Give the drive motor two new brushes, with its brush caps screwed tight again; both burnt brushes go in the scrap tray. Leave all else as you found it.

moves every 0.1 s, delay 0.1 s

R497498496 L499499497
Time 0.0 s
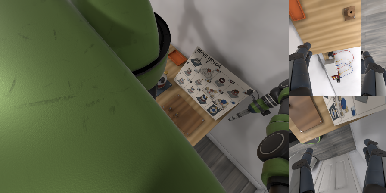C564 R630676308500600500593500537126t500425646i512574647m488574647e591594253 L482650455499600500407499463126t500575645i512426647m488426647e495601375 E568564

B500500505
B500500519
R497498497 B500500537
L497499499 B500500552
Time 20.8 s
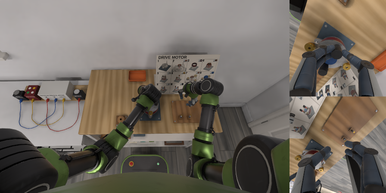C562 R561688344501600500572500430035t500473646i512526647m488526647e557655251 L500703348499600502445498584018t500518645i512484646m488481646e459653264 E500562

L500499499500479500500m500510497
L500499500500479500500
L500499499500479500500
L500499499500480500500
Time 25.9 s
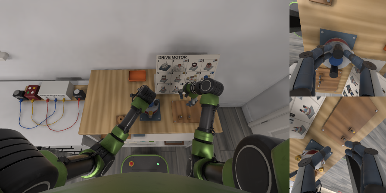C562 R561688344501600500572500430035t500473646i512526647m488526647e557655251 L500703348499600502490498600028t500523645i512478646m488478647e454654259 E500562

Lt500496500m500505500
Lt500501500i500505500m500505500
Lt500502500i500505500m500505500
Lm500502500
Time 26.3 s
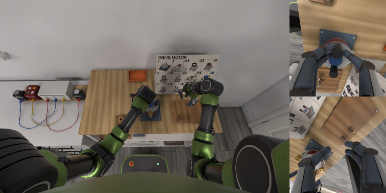C562 R561688344501600500572500430035t500473646i512526647m488526647e557655251 L500703348499600502490498599022t500521646i512483646m488482647e454654259 E500562

Lt500497499i500501499m500502499
Lt500492498i500503498m500504498
Lt500488496i500506497m500507497
Lt500488496i500507497m500508497
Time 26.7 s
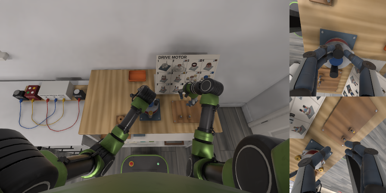C562 R561688344501600500572500430035t500473646i512526647m488526647e557655251 L500703348499600502490498600020t500522645i512485646m488484647e454654259 E500562

Li500507498
hold
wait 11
L499499499500493500500
L499499499500481500500
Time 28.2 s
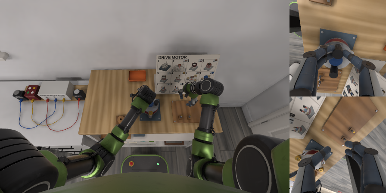C562 R561688344501600500572500430035t500473646i512526647m488526647e557655251 L500703348499600502490498599018t500520645i512485646m488485646e454654259 E500562

L500499499500469500500
L500499499500463500500
L500499499501460500500
L500499499501460500500
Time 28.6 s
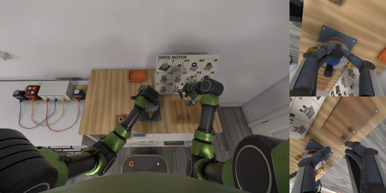C562 R561688344501600500572500430035t500473646i512526647m488526647e557655251 L500703348499600501463499593018t500520645i512486646m488485646e457653262 E500562

L500499499501459500500
L500499499500460500500
L499499499500460500500
L499499499500467500500
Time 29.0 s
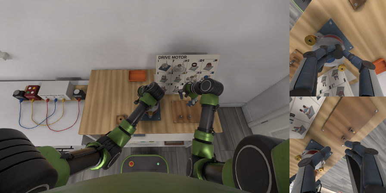C562 R561688344501600500572500430035t500473646i512526647m488526647e557655251 L500703348499600501421498562018t500520645i512486646m488485646e463651269 E500562

L499499499500479501500
Lt500493498i500504498m500505498
hold
hold
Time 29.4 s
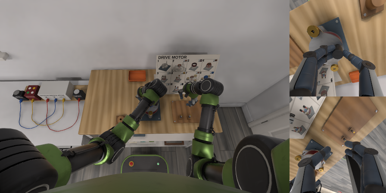C562 R561688344501600500572500430035t500473646i512526647m488526647e557655250 L500703348498600501409498542018t500520645i512485646m488484646e464650271 E500562

Li500504499m500506498
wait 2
L499499499
hold
L499498499
hold
L499497499
Li500506498m500507498
L499499499t500491497i500507497m500508497
Lm500509497
hold
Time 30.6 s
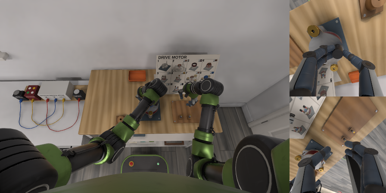C562 R561688344501600500572500430035t500473646i512526647m488526647e557655250 L500703348498600501409498541018t500520645i512485646m488484646e465650272 E500562

Lt500491497i500507498
L499499499
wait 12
Lt500494498i500504498m500505498
Lt500499500i500501500m500501500
Lt500501500i500499500m500499500
Lt500503500i500498500m500498500
Lt500503500i500497500m500497500
hold
Lt500501500i500498500
Lt500499500i500496500m500497500
Lt500499500
Lt500500501
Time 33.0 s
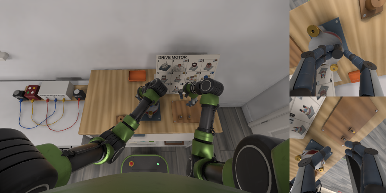C562 R561688344501600500572500430035t500473646i512526647m488526647e557655251 L500703348498600501409498541026t500523645i512481646m488480647e465650272 E500562

hold
Lt500501500
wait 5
L499500499500504500500
L500500499500515500500
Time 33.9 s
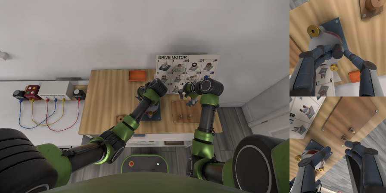C562 R561688344501600500572500430035t500473646i512526647m488526647e557655251 L500703348498600501409498542029t500523645i512478646m488478647e465650272 E500562

L500500499500528500500
L500499499500536500500
L499499498500539500500
L499499498500540500500
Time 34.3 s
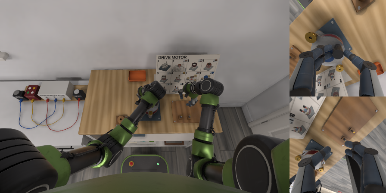C562 R561688344501600500572500430035t500473646i512526647m488526647e557655251 L500703348498600501430498571029t500523645i512478646m488478647e461652267 E500562

L498499498501540500500
L499499499501540500500
L499499500501540499500
L499499500500536499500
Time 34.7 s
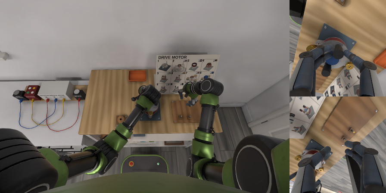C562 R561688344501600500572500430035t500473646i512526647m488526647e557655251 L500703348499600501469498595029t500524645i512478646m488478647e456654261 E500562

L499500499500525500500
hold
L499500499
hold
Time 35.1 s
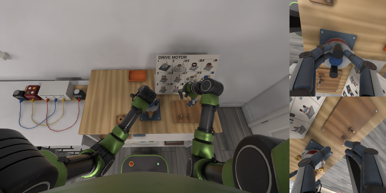C562 R561688344501600500572500430035t500473646i512526647m488526647e557655251 L500703348499600502490498600029t500524645i512478646m488478647e454654259 E500562

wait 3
Lt500496500i500505500m500505500
hold
Lt500496500m500505500
Lt500501500i500505500m500505500
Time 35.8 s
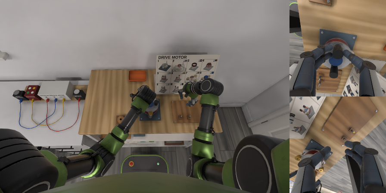C562 R561688344501600500572500430035t500473646i512526647m488526647e557655251 L500703348499600502490498600023t500521645i512482646m488481647e454654259 E500562

Li500505500m500505500
Lm500501500
Lt500499500i500501500m500502499
Lt500494498i500503498m500505498
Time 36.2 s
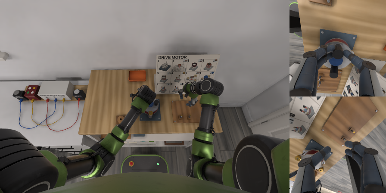C562 R561688344501600500572500430035t500473646i512526647m488526647e557655251 L500703348499600502490498600022t500523645i512485647m488484647e454654259 E500562

Lt500491498i500505498m500507498
hold
Lt500493498m500506498
Lt500493498
hold
hold
Lm500507497
Lt500492497
Li500506498
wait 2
Lm500508498
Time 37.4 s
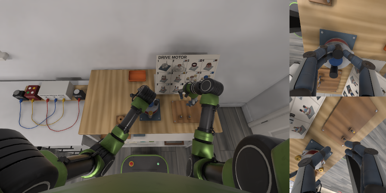C562 R561688344501600500572500430035t500473646i512526647m488526647e557655251 L500703348499600502490498600018t500520645i512486646m488485647e454654259 E500562

hold
Lt500491497
Lm500508497
Li500507498
hold
Lt500490497i500507497
Lm500508497
hold
L500499499500491499500
L500499499500478499500
L500499499501467500500
L500499499501462500500
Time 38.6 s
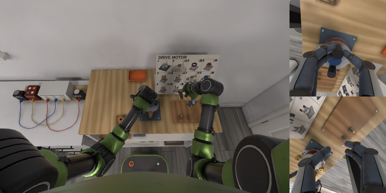C562 R561688344501600500572500430035t500473646i512526647m488526647e557655251 L500703348500600501477499597018t500520645i512486646m488485647e455654260 E500562

L500499499501460500500
L499499499500460500500
L499499499500460500500
L500499499500460500500
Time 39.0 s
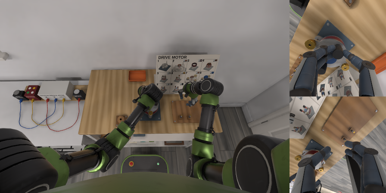C562 R561688344501600500572500430035t500473646i512526647m488526647e557655251 L500703348499600502436498577018t500520645i512486646m488485646e459653265 E500562

L500499499500460500500
L499498499500469501500
L499499499500481501500
L499499499
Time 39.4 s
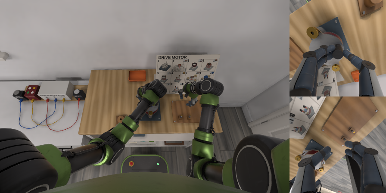C562 R561688344501600500572500430035t500473646i512526647m488526647e557655250 L500703348498600501411498545018t500520645i512485646m488484646e464650270 E500562

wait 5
L499498499
hold
hold
L499497499
hold
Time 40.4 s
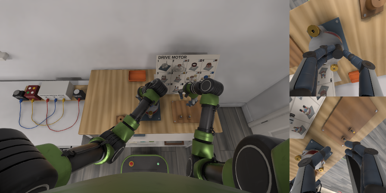C562 R561688344501600500572500430035t500473646i512526647m488526647e557655250 L500703348498600501409498541018t500520645i512485646m488484647e465650272 E500562

L499499499
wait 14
L499499499
hold
hold
Lt500494498i500504498m500505498
Lt500499500i500501500m500501500
Lt500501500i500499500m500499500
Lt500503500i500498500m500498500
Lt500503500i500497500m500497500
hold
Lt500501500i500498500
Lt500499500i500497500m500497500
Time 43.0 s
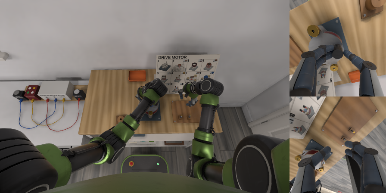C562 R561688344501600500572500430035t500473646i512526647m488526647e557655251 L500703348498600501409498541026t500524645i512481646m488480647e465650272 E500562

Lt500499500i500497500
Li500497500
Lt500501500
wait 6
L499500499500505500500
L499500499500517500500
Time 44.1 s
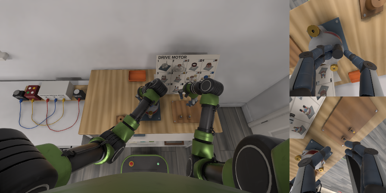C562 R561688344501600500572500430035t500473646i512526647m488526647e557655251 L500703348498600501409498542029t500524645i512478646m488478647e465650272 E500562

L499500499500529500500
L500499499500536500500
L499499498500539500500
L499499498500540500500
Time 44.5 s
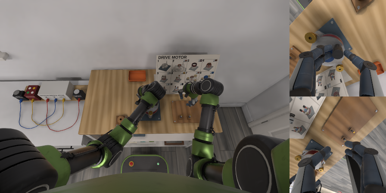C562 R561688344501600500572500430035t500473646i512526647m488526647e557655251 L500703348498600501430498572029t500524645i512478646m488478647e461652267 E500562

L499499499501540500500
L499499499501540500500
L499499500501540499500
L499499500500535499500
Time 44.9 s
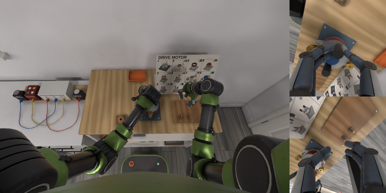C562 R561688344501600500572500430035t500473646i512526647m488526647e557655251 L500703348499600502470498595029t500524645i512478646m488478647e456654261 E500562

L499500499500523500500
L500499499501512500500
hold
hold
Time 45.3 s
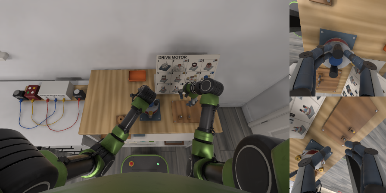C562 R561688344501600500572500430035t500473646i512526647m488526647e557655251 L500703348499600502490498599029t500524645i512478646m488478647e454654259 E500562

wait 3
Lt500496500i500504500m500506499
hold
Lt500496500i500504500
Lt500501500i500504500m500505500
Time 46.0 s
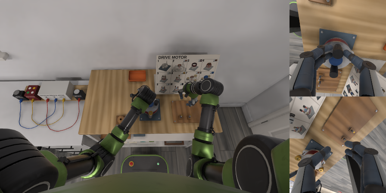C562 R561688344501600500572500430035t500473646i512526647m488526647e557655251 L500703348499600503491497600023t500521645i512481646m488482646e454654259 E500562

Li500504500
Li500504500m500499500
Li500505500
L499500500t500497499i500501499m500503499
Lt500493498i500504498m500506498
Lt500495499i500502499m500505499
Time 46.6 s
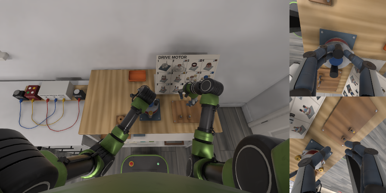C562 R561688344501600500572500430035t500473646i512526647m488526647e557655251 L500703348499600502490497600022t500523645i512484647m488483646e454654259 E500562

Lt500495499i500503499m500505499
L499499499t500494499i500504499m500506499
Lt500494498i500505498m500506498
hold
hold
Lm500506498
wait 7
L499499499500495500500
L499499499500483500500
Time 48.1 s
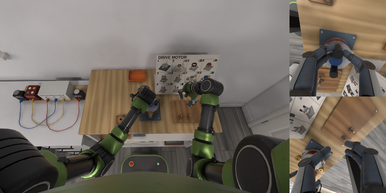C562 R561688344501600500572500430035t500473646i512526647m488526647e557655251 L500703348499600502489498599019t500520645i512484646m488484646e454654259 E500562

L499499499500471500500
L500499499500463500500
L500499499500461500500
L500499499500460500500
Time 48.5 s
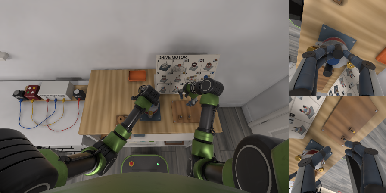C562 R561688344501600500572500430035t500473646i512526647m488526647e557655251 L500703348499600502455498589019t500520645i512485646m488484646e458653263 E500562

L500499499500460500500
L499499499501460500500
L499499499500460500500
L499499499500464500500
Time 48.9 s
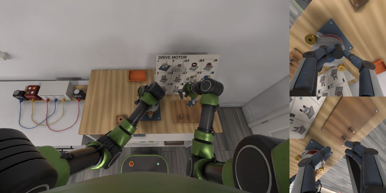C562 R561688344501600500572500430035t500473646i512526647m488526647e557655251 L500703348499600502420498559019t500520645i512485646m488484646e462651269 E500562

L499499499500476501500
hold
hold
hold
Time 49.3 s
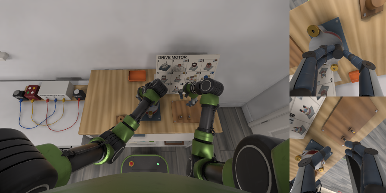C562 R561688344501600500572500430035t500473646i512526647m488526647e557655250 L500703348497600501409497541019t500520645i512485646m488484646e465650272 E500562

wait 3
L499498499
hold
hold
L499497498t500493498m500507498
Lt500492497i500506498m500508497
L499499499t500491497m500509497
hold
Li500507498
hold
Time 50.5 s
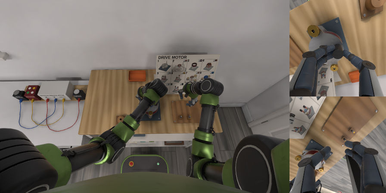C562 R561688344501600500572500430035t500473646i512526647m488526647e557655250 L500703348497600501409497541019t500520645i512485646m488484646e465650272 E500562

hold
hold
hold
hold
hold
hold
L499499498
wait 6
Lt500495498i500504498m500505498
Lt500499500i500501500m500501500
L499499499t500501500i500499500m500499500
Lt500502500i500497500m500497500
Lt500503500i500497500m500497500
hold
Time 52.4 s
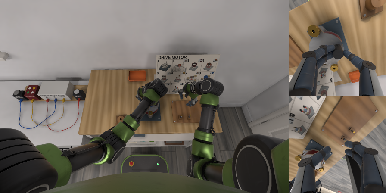C562 R561688344501600500572500430035t500473646i512526647m488526647e557655250 L500703348497600501409497541022t500522645i512484646m488483647e465650272 E500562

Lt500501500i500498500m500498500
Lt500499500i500496500m500496500
hold
hold
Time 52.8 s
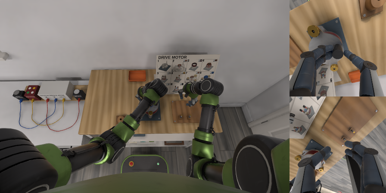C562 R561688344501600500572500430035t500473646i512526647m488526647e557655251 L500703348497600501409497541027t500523645i512480646m488479647e465650272 E500562

Lt500500501
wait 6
L499500499500505500500
L499500499500517500500
L499500499500529500500
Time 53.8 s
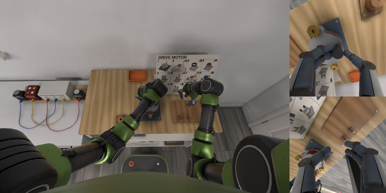C562 R561688344501600500572500430035t500473646i512526647m488526647e557655251 L500703348497600501409497542029t500523646i512478646m488477647e465650272 E500562

L500499499500536500500
L499499498500539500500
L499499499500540500500
L499499499501540500500
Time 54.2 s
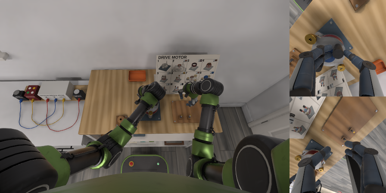C562 R561688344501600500572500430035t500473646i512526647m488526647e557655251 L500703348498600501435498576029t500523646i512478646m488477647e460652265 E500562

L499499499501540499500
L499499499501540499500
L499499499500535500500
L499499500501523500500
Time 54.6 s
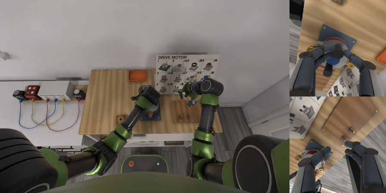C562 R561688344501600500572500430035t500473646i512526647m488526647e557655251 L500703348499600502470498595029t500523646i512478646m488477647e456654261 E500562

L500499500
hold
L500500499500501500500
hold
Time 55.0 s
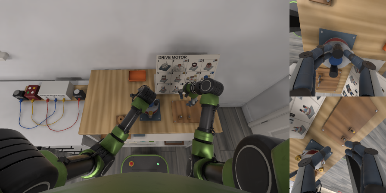C562 R561688344501600500572500430035t500473646i512526647m488526647e557655251 L500703348499600503490497599029t500523646i512478646m488477647e454654259 E500562

hold
L499499499
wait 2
Lt500494500i500504501m500505500
hold
Lt500494500i500505500m500505500
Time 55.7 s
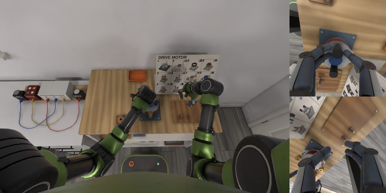C562 R561688344501600500572500430035t500473646i512526647m488526647e557655251 L500703348499600503490497599027t500522646i512478646m488478647e454654259 E500562

Lt500500499i500506500m500505500
Li500506500m500505500
Lt500497499i500502500m500501500
Lt500491498i500504498m500503498
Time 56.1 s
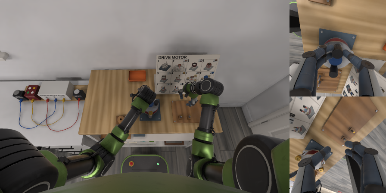C562 R561688344501600500572500430035t500473646i512526647m488526647e557655251 L500703348499600502490497599021t500521646i512483647m488483647e454654259 E500562

Lt500487496i500506497m500506497
Lt500485495i500508496m500508497
hold
hold
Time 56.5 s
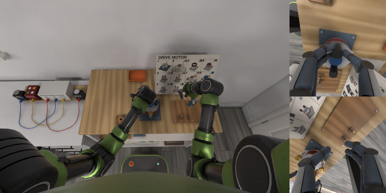C562 R561688344501600500572500430035t500473646i512526647m488526647e557655250 L500703348499600502490497599018t500519645i512484647m488484646e454654259 E500562

hold
hold
hold
hold
L499499499
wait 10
L500499499500495500500
L499499499500484499500
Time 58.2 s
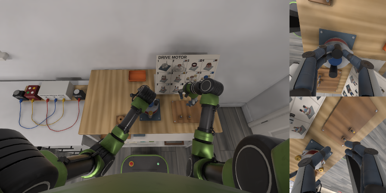C562 R561688344501600500572500430035t500473646i512526647m488526647e557655251 L500703348499600502490497599018t500518645i512483646m488483646e454654259 E500562

L499499499500472499500
L499499498500464500500
L500499498500460500500
L500499499500459501500
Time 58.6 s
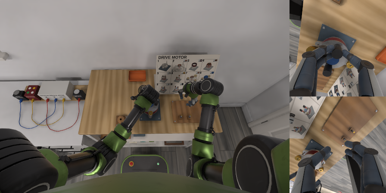C562 R561688344501600500572500430035t500473646i512526647m488526647e557655251 L500703348499600502455498589018t500518645i512484646m488483647e458653263 E500562

L500499499501459500500
L500499499501460500500
L500499499500460500500
L500499499500465500500
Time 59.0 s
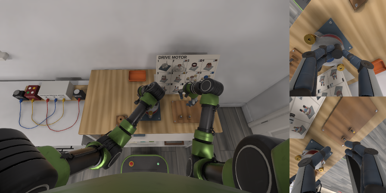C562 R561688344501600500572500430035t500473646i512526647m488526647e557655251 L500703348499600502423497564018t500518645i512483646m488483647e461652267 E500562

L500499499500476501500
hold
hold
hold
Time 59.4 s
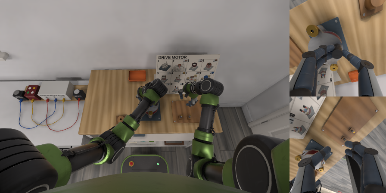C562 R561688344501600500572500430035t500473646i512526647m488526647e557655251 L500703348497600502409497541018t500518645i512483646m488483647e465650272 E500562

hold
L499499499
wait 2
L500498499
hold
L500497499
L499499499
hold
